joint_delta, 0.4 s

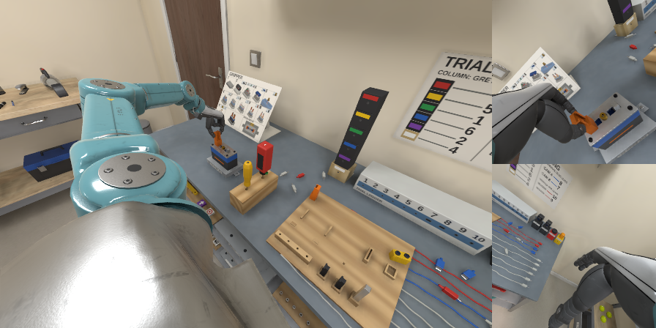R joints 117 92 -73 115 -88 92 -158, 369 -448 405, 0 0 -100, 100 0 0, 96, tips 15 -12 123, 21 106 124, 4 106 125. L joints 80 100 -95 62 126 -42 -40, 320 749 156, 1 1 -100, -97 -23 -2, 9, tips 15 -30 124, 15 -64 125, 6 -45 63. Torso joints 376. Base. Head 61 40. Camera 88 75 582, 37 67 -65, 87 -49 0

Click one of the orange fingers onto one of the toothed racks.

R500500499500500499500500t500500500 L500500503500498498501502t500501500i500498500m500500500
